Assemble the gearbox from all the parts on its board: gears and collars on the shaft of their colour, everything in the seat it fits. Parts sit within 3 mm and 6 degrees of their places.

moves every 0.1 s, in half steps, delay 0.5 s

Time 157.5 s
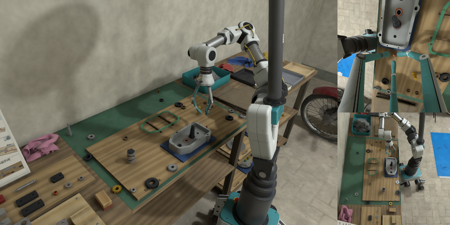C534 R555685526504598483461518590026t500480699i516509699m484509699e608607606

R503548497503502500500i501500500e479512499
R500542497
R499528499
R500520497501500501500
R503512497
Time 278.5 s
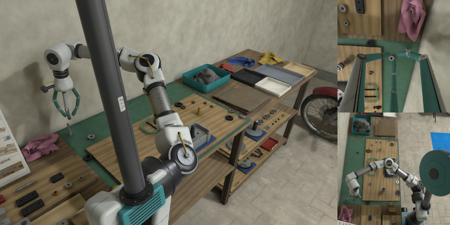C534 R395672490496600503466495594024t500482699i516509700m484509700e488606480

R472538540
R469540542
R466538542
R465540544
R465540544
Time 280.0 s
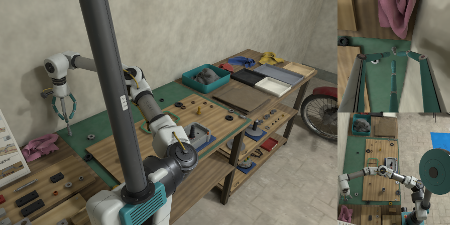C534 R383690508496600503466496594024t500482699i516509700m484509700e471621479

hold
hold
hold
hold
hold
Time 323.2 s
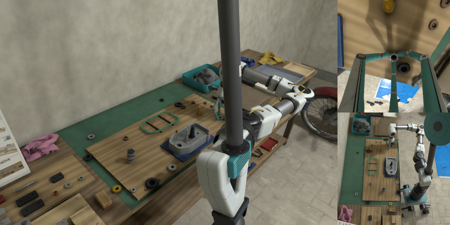C534 R582711551500600500584500555025t500482698i517510698m484510699e660651509

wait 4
R499492496i481485492
R496488493
R491482489
R484478484
R477478475
R470478468
R466480460
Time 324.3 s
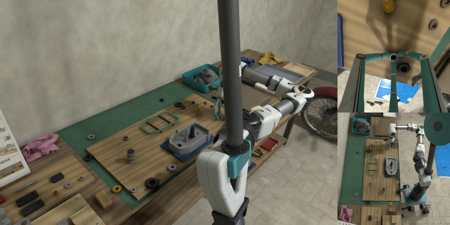C534 R582710551500600500584500555025t500482698i516510698m483509699e660651509

R466480458i482484492
R466480455
R466480458
R470482462e484506518
R474486466
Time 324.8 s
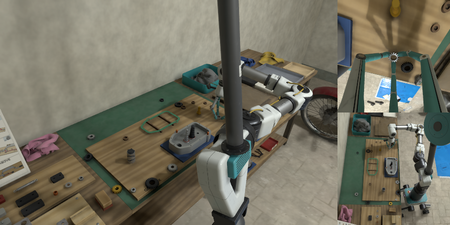C534 R579707548500600500584500555025t500482698i516510698m484509699e658650511

R480488472
R483490477
R487492484m520482491
R491494489
hold
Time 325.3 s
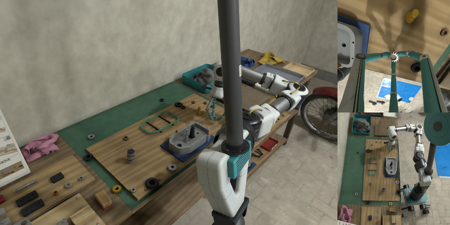C534 R571703540500600500584500555025t500481698i517509698m484509699e654650515

R497496494
hold
hold
hold
R496492493
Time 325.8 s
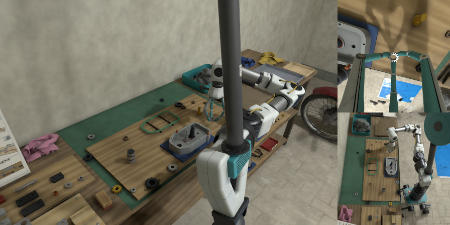C534 R567702536500600500584500555025t500481699i517509698m484508699e652651518

R490488490
R483480483
R479472476
R472464469
R465458462500498500500
R459454459
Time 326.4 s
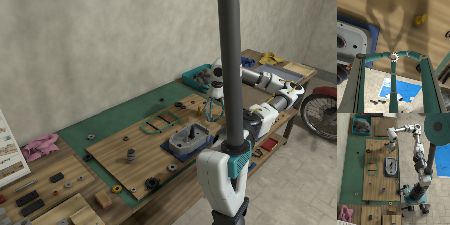C534 R567702535500600500584500555025t500481699i517509698m484508699e652651518

R459452456499498499500
R460452455i483485492
R460458455
R460466452
R460476449
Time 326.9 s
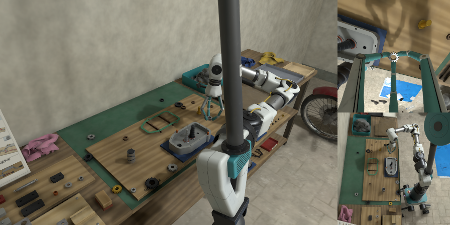C534 R562696530500600500583500555024t500481699i517509698m484508699e647650523

R460480446
R462482442
R459484439499500501500
R456484439
R453486439
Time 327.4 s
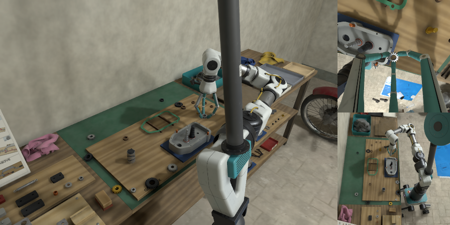C534 R553687522500600500583500556024t500481699i517508698m484508699e634649532

R453488439i483486493m519481491e428486524
R453494439e428484521
R455498441
R459502448
R467504456
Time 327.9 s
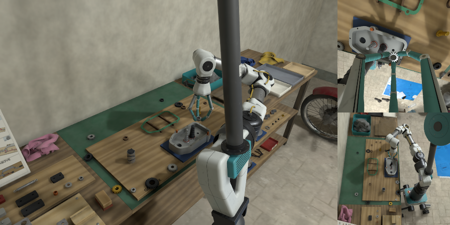C534 R544684510500600500583500556024t500481699i517508698m484508699e620647539

R476506468
R483506477
R490508487
R496506493
R500506497
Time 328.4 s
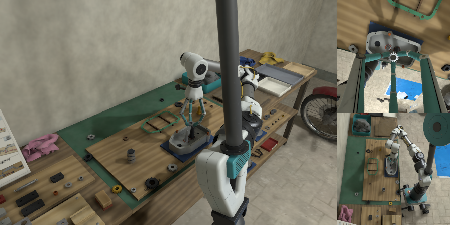C534 R534683498500600499583500556024t500481699i516508698m484508699e603644545

hold
Rt499520494i485485493
hold
hold
hold
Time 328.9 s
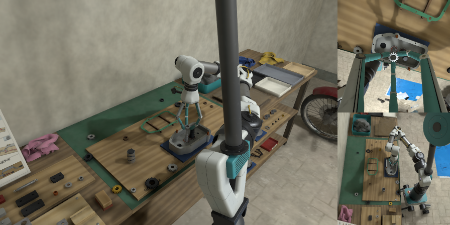C534 R531685494500600499583501556024t500481699i516508698m484508699e597643546

hold
R503500497
hold
R501502499
hold
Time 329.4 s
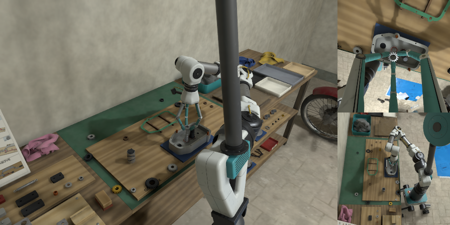C534 R531686494500600499583501556025t500480699i517507698m484507699e597644546

R500504497
R500506497
R500510497
R500514497t499521493i485487493m518482491
R500516497
R503516497
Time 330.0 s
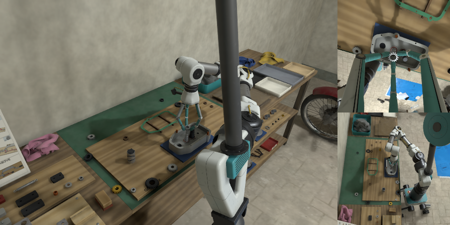C534 R531687495500600499583501556025t500480699i517507698m484507699e598644546

R501514499
R501514499
R501514499
R500516497
R500518497
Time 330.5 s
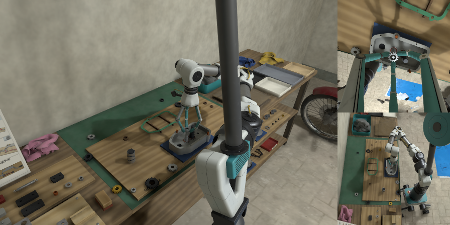C534 R531690495500600499583501556025t500480699i517507698m484507699e598645546

R499518496
R499514496
R500508494
R501504496t499521493i485487494m517481492
hold
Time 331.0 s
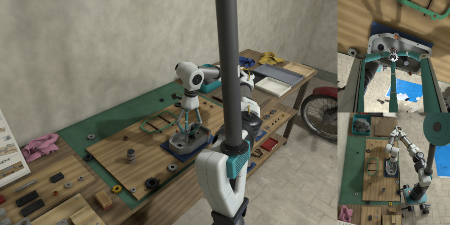C534 R531693495500600499583501556025t500480699i517507698m484507699e600647545

hold
hold
R500498497
R500500497
R500500497499500501500
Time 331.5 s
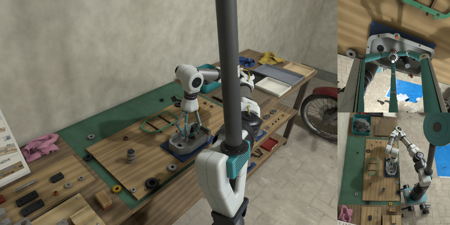C534 R531696495500600499583501556025t500480699i517508698m484507699e600648545

R501500496
R501500496
R501502496t499521493i487487494m518482491
R500506497
R500508497
R501510499
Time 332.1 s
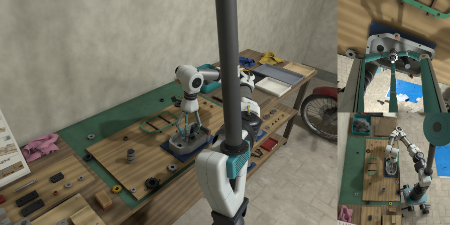C534 R531697495500600499583501556025t500480699i516508698m483507699e601648545

R501510499
R501510499
R500506497
R500504497
R500500497
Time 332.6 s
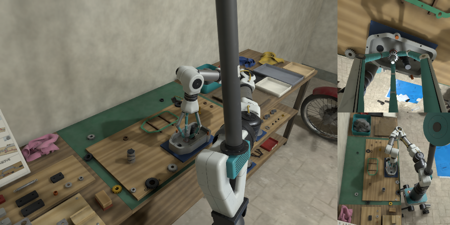C534 R531698495499600498583502556025t500480699i517508698m483507699e602649545

hold
hold
R500498497499500501500
R500498494496500501500
Rt499522492i488486494
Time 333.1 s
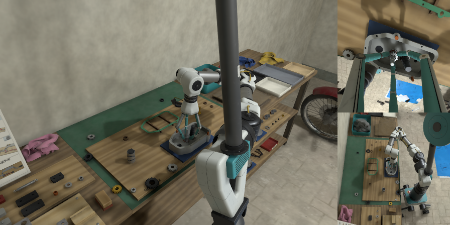C534 R531700495499600498583502556025t500480699i517508698m483507699e602650545

hold
R499498496
hold
R500500497
R500502497
hold
R500502497
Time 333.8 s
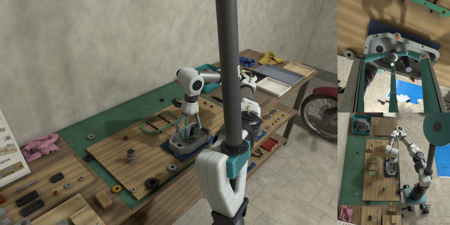C534 R531700495498600497583503556025t500480699i517508698m483507699e604650545

hold
hold
hold
R500500497
hold
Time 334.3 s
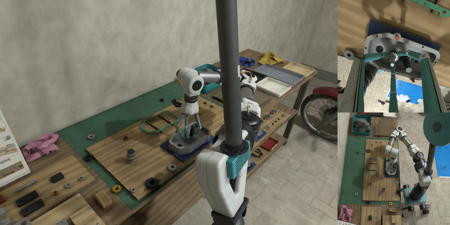C534 R531701495499600496583503556025t500480699i517508698m483507699e604650545

R501500496
hold
R503500497
hold
R501502499
R500504497
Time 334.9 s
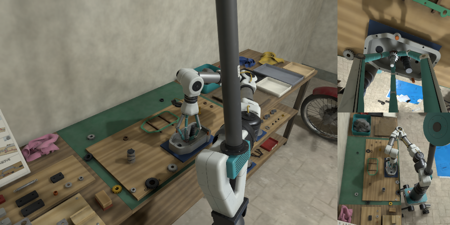C534 R531702495498600496583503556025t500480699i517508698m483507699e604650545

R500504497t499522493i489487495m519482491
R500504497
R500504497
R500504497
hold
hold
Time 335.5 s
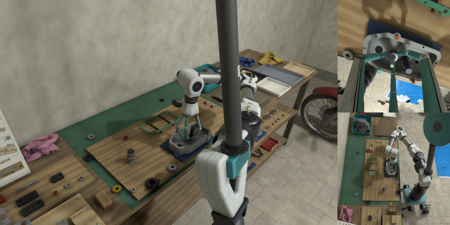C534 R531702495498600496583503556025t500480699i517507698m484507699e605651545

hold
R500500497t499511497i494493498m509491496
R500496497t500501500i500500501m500500501
Rt500499500i501500500m499500500
Rt500499500i501501500m499500500
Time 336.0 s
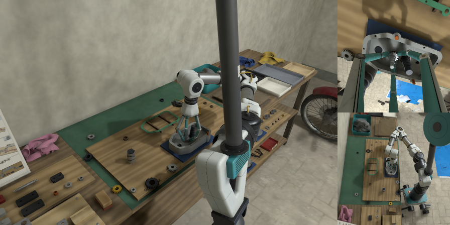C534 R531703495498600496583503556025t500480699i517507698m484507699e605651545

Rt500499499i501501499m499500499
Rt500499499i502501499m498501499
Rt500494500i505504500m493505500
Rt500494501
Rt500497501i503504501m496504500
hold
R500494497t500501500m500501500
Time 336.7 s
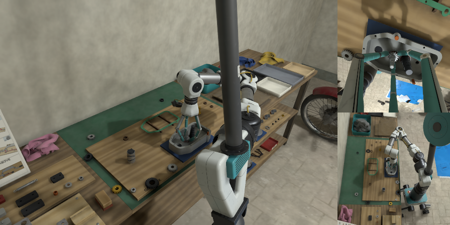C534 R531703495498600496583503556031t500476699i519509698m481509699e605651545

R500486497
R499470496
R499454496e500482500
R497436494
R494420492
R487418479500498500500t500498500i502501500m499501500
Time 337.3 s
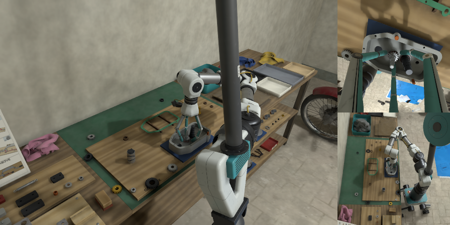C534 R531703495498600496583503556044t500471700i524514699m475514699e605651545

R476430459
R466454441500490500500t500498500i503502500m498501500
R462478431501478499500
R460496429503466500500t500498500i502501500m498501500
R460506429501458501500e411490496
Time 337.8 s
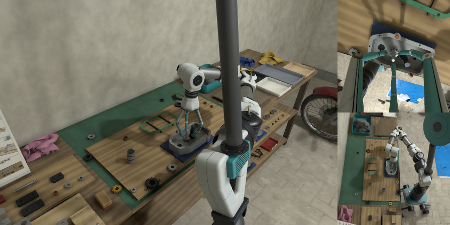C534 R531695495498600496583503556044t500471700i524514699m475514699e602647545

R462512431501456501500t500497500i502501500m498501500
R462514428501454501500t500498500
R462516428501454501500t500498500i502501500m498501500
R462516428501454501500m498501500
R463516429501454501500t500498500i502501500m497501500
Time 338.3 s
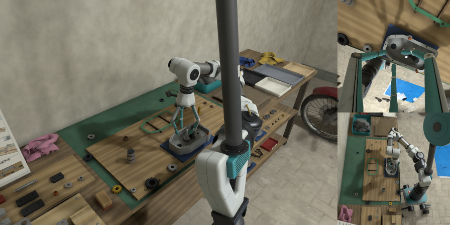C534 R525684485499600497578503562050t500469700i527516699m473516699e582642546

R465514431500454500500m498501500e415498475
R465514431500454500500t500497500i502502500m498501500e422488470
R462514431501454501500t500498500e421488466
R462512428501454501500t500498500i502501500m498502500e418496461
R462514428501454501500e419504456
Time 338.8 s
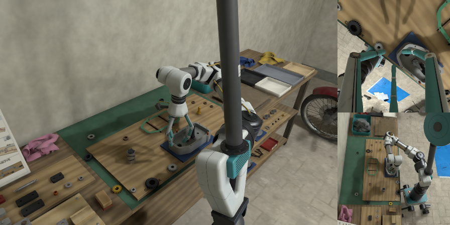C534 R516688469499600498551502586056t500465700i530517699m470517699e560640543

R463512429501454501500t500498500i503501500m498501500
R463512429501454501500
R463518429501458501500t500498500m498501500
R465528431501466501500
R466538438501476501500
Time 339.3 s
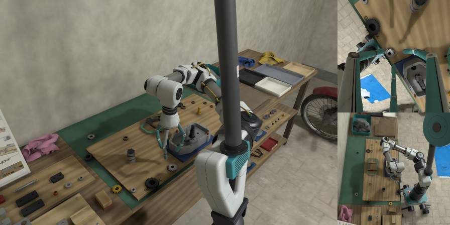C534 R508691455500600499519501598062t500462700i532519699m467519699e540638536

R472544446
R477544458
R483538469
R487526476
R491518483
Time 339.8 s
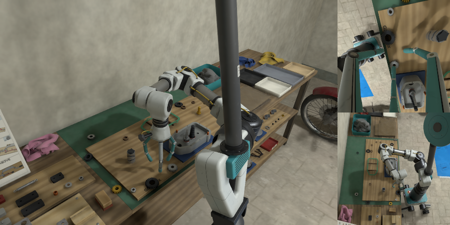C534 R500695441500600500488500599068t500459700i535520699m465520699e523639525

R494512489
R497508492
R497504494
hold
hold
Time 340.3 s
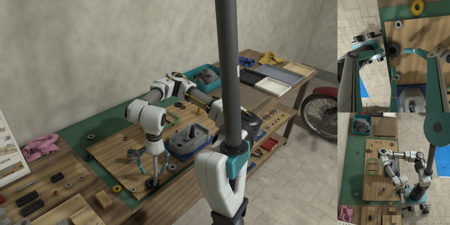C534 R495703433499600501482499598068t500459700i535520699m465520699e514643518

hold
hold
hold
R500500497
R500502497
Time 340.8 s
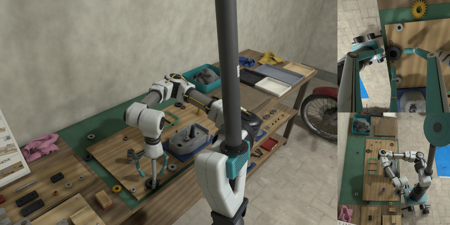C534 R494705431499600500482499598068t500459700i535520699m465520699e513644517

R499506496499500499500
R499508496
R499510496
R501512496
R501512496
R501512496
R500512494
R500510494
R499508496
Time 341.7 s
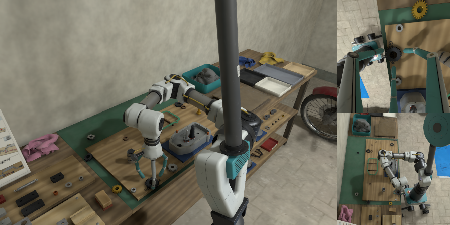C534 R493707431500600500482500598068t500459700i535520699m465520699e513646517

R500506497
R500504497
hold
hold
hold
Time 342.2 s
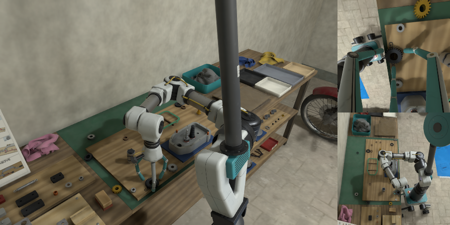C534 R493710431500600500482500598068t500459700i535520699m465520699e513647517

hold
hold
R501500499
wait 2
Rt500505500i496498500m504498500
hold
Rt500505500i496498500m504498500
Rt500505500i496498500m504498500
Rt500505500i496498500m504498500
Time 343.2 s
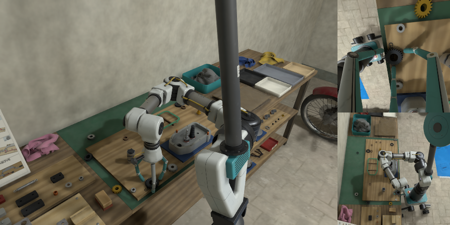C534 R493711431500600500482500598068t500459700i535520699m465520699e513648517

Rt500501500i496498500m504497500
Rt500501500i500499500m500499500
Rt500509498i490494498m510494498
Rt500518496i480489495m520489495
Rt500523493i473485491m527485491
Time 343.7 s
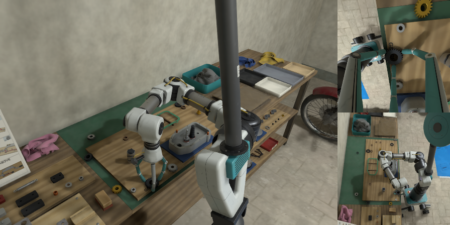C534 R493711431500600500482500598057t500466700i530517699m469518699e513648517

Rt500521494
Ri475484491m526484491
Rt500519495m525484492
hold
hold
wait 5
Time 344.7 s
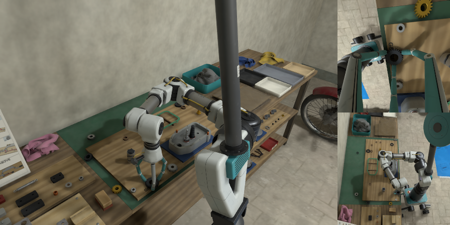C534 R493711431500600500482500598049t500470698i527517699m473517699e513648517

R500496497
R500494497
R500490497
R500490497
hold
hold
Ri476483491
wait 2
R499492501
R499484507
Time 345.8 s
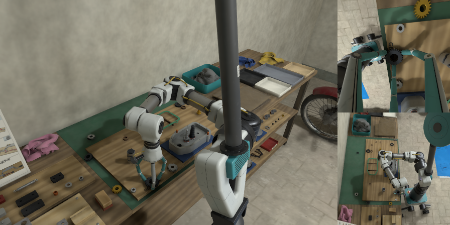C534 R493710431500600500482500598049t500470698i527517699m473517699e513648517

R497474514
R497464520
R501456530
R509452542501498499500
R518454555
R528460562501496499500
R534464565501496501500e572488555
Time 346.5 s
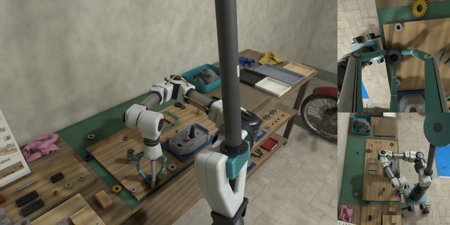C534 R493708432500600500482500598049t500470699i527517699m473517699e514647518

R538468566501494501500e581472555
R538468564e586460552
R537470562501496499500e585468548
R535468561501496499500e582482542
R537468559501496499500e582494539
